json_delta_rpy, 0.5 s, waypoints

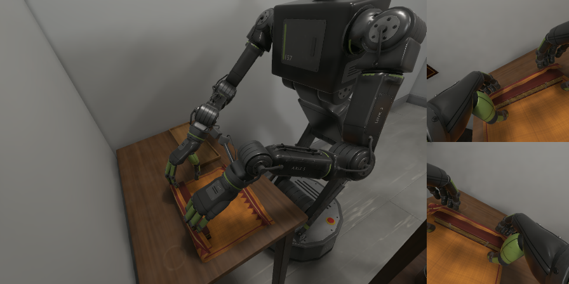R 588 33 70, 15 21 -97, 99 -2 15, 55, tips 15 12 124, 21 82 125, 4 82 125, -13 82 122, -27 84 109. L 588 175 70, 16 -21 -97, -99 -3 -16, 55, tips 15 -12 124, 21 -82 126, 4 -82 125, -13 -82 122, -27 -84 109. Base. Camera 652 504 549, -29 -75 -60, -88 45 -14

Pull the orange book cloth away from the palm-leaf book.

{"right": {"position": {"x": -107.0, "y": 8.7, "z": -26.6}, "rotation": {"roll": -1.4, "pitch": -5.5, "yaw": 3.7}, "thumb": {"thumb_x": 0.1, "thumb_y": -0.3, "thumb_z": 0.0}, "index": {"index_x": -0.1, "index_y": 0.3, "index_z": 0.0}, "middle": {"middle_x": 0.0, "middle_y": 0.2, "middle_z": 0.0}, "ring": {"ring_x": 0.1, "ring_y": -0.6, "ring_z": 0.0}, "little": {"little_x": 0.1, "little_y": 0.0, "little_z": 0.0}}, "left": {"position": {"x": -105.1, "y": 16.9, "z": -26.4}, "rotation": {"roll": 1.4, "pitch": -5.4, "yaw": 0.7}, "grip": 0.58, "thumb": {"thumb_x": 0.0, "thumb_y": 0.1, "thumb_z": 0.0}, "index": {"index_x": 0.0, "index_y": -0.2, "index_z": 0.0}, "middle": {"middle_x": 0.0, "middle_y": -0.1, "middle_z": 0.0}, "ring": {"ring_x": 0.0, "ring_y": 0.5, "ring_z": 0.0}, "little": {"little_x": 0.2, "little_y": 0.1, "little_z": 0.0}}}
